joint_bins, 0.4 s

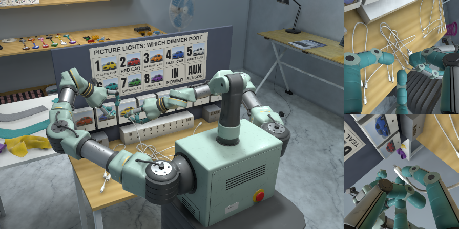R joints 99 26 -95 115 -154 56 118, 576 69 228, 64 61 -46, -77 51 -39, 20, tips 0 28 102, 8 4 147, -15 6 150. L joints 96 34 -76 65 -88 98 -82, 614 123 258, 4 -69 -73, 4 -72 69, 27, tips 0 22 132, 19 -11 132, -19 -11 132. Torso joints 279. Base. Camera -626 583 924, 76 -45 -47, -51 -86 0

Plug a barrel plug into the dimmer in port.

131 125 115 123 134 125 117 8 128 128 128 128 128 128 128 128 128 138 148 119 168 104 117 194 49 128 128 128 128 128 128 128 128 128 129 128 128 128
